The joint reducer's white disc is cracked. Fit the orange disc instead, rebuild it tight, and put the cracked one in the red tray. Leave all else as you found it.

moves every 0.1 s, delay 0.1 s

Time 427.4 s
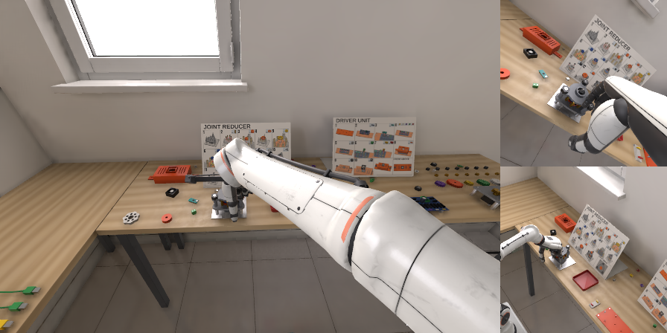C534 R487618368500600500498500600053t521513677i523612678m509562605r486557594l470555585e543537247

R513500509i498516499
R518500506i497516499
R520500501i496508499
R517500496i496499500
R512500492i497496500
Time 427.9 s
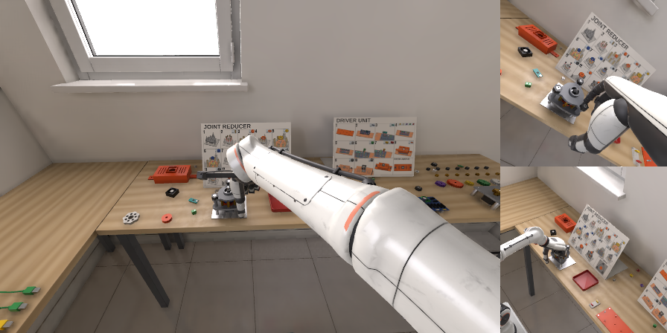C534 R493618371500600500496500600061t521513677i522630677m509562605r486557594l470555585e542537246

R508499491i498494500
R504499494i500494500
Ri501494500
Ri502495501
hold
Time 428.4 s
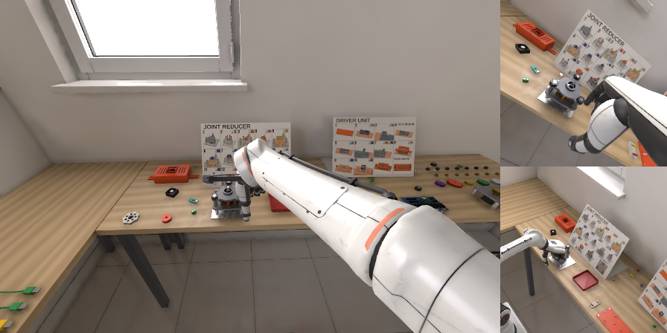C534 R496618368500600500497500600058t521513677i519623677m509562605r486557594l470555585e543538242

Ri502496501
Ri502496500
R500500499i502495500
R498500495
R495500491
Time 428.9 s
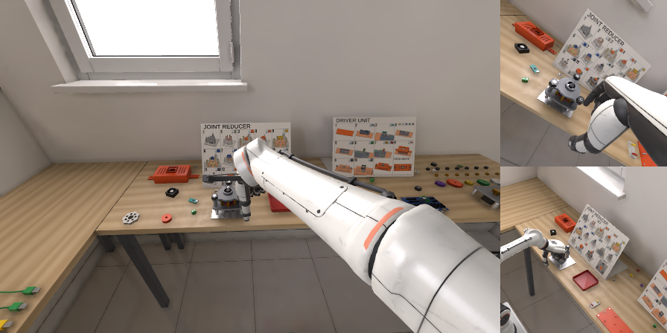C534 R496618368500600500498500600057t521513677i521621678m509562605r486557594l470555585e543538242

R491499491i502496500
R486499493
R483500496
R482500500i504503501
R490500502i502506501
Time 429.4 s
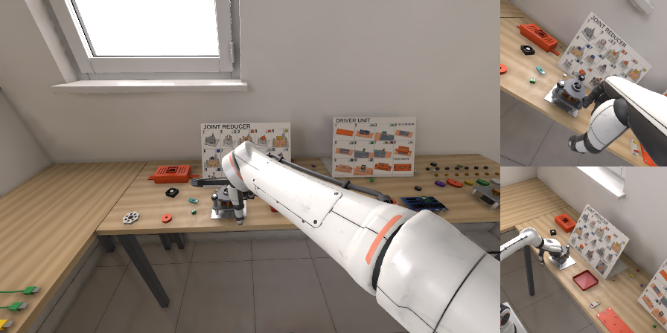C534 R491618365500600500499500600053t521513677i522613678m509562605r486557594l470555585e545538242

R497500501i501507501
Ri500508500
Ri500508500
Ri499508499
Ri499509499
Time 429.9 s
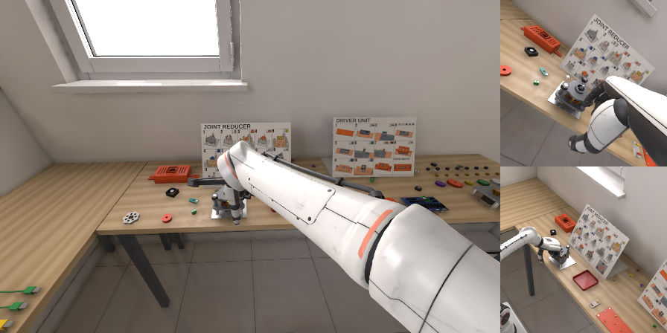C534 R489618365500600500497500600054t521513677i524616679m509562605r486557594l470555585e545538244

Ri498509499
R501499499i498510499
R500497495
R500494493i498509500
R501489495i498506500
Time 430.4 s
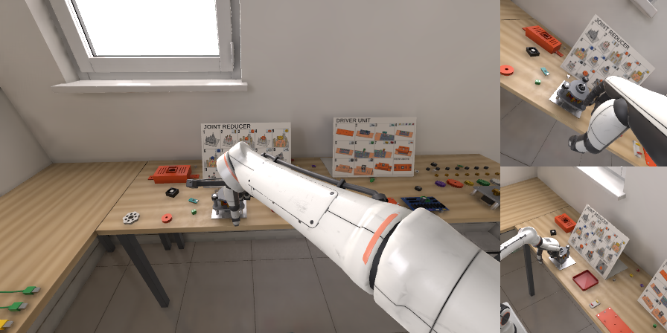C534 R488617363500600500497500600058t521513677i522623678m509562605r486557594l470555585e546538243

R501487498i499500500
R500487500i500494500
R500491500
R500495500i501495501
hold
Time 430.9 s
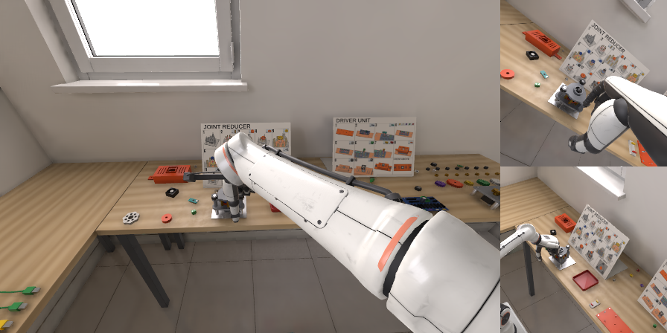C534 R488612362500600500497500600057t521513677i521622678m509562605r486557594l470555585e547538241

Ri500499500
hold
Rt500499500i500501500m500500501
Rt500494501i502508501m499501513
Rt500484501i507518501m498510541
Rt500477499i508520500m499548565
Rt500479497i509519498m501575555
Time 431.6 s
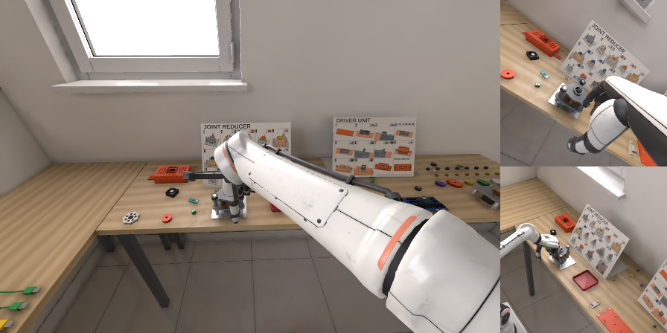C534 R488612362500600500497500600069t521506678i524629679m508562623r486557594l470555585e547538241

Ri506511498m502568528
Rt500494499m502542505
Rm501518500
hold
Rm500503500
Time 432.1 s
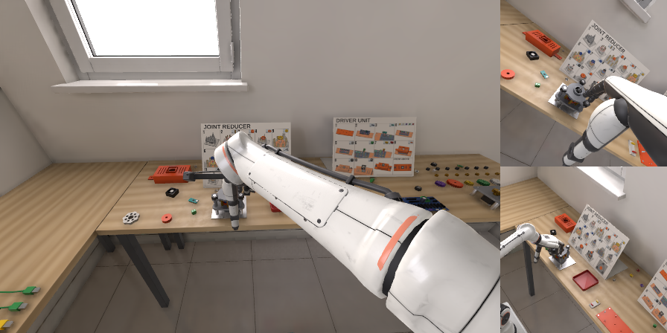C534 R488612362500600500497500600136t521484675i533648677m509646678r486557594l470555585e547538241

R501498503500498500500t500504501i500495501m500494500
R503495512500494500500t500510501i500490501m500488500
R505494520500489500500t500515501i500488500m500488500
R505496525500486500500t500513501i501489500m500488500
R506499528501485500500t500512500i501489500m500488500
